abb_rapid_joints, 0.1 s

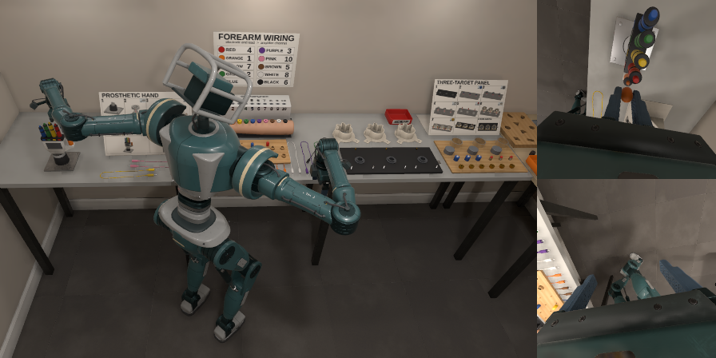R joints 91 91 -84 136 -85 95 -90, 290 -343 1023, 0 0 -100, -71 -70 0, 110. L joints 89 143 -89 74 -89 91 -118, -95 720 1003, 0 0 -100, 76 65 -1, 18. Torso joints 426. Base. Camera -728 -755 2120, 60 38 -71, 59 -81 6
T_ROB_R: MoveAbsJ [91.3,91.1,-84.4,135.7,-85.1,94.9,-89.8], vmax, fine, tool0;
T_ROB_R: g_MoveTo 110.0;
T_ROB_L: MoveAbsJ [88.9,142.5,-88.7,73.6,-89.5,91.1,-118.1], vmax, fine, tool0;
T_ROB_L: g_MoveTo 18.3;
Set_torso [426.1];
Set_base [0.0,0.0,0.0];

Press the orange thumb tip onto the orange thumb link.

T_ROB_L: MoveAbsJ [89.4,142.3,-89.5,73.4,-89.6,90.6,-118.1], vmax, fine, tool0;
T_ROB_L: g_MoveTo 0.0;
Set_base [-0.2,0.1,0.0];
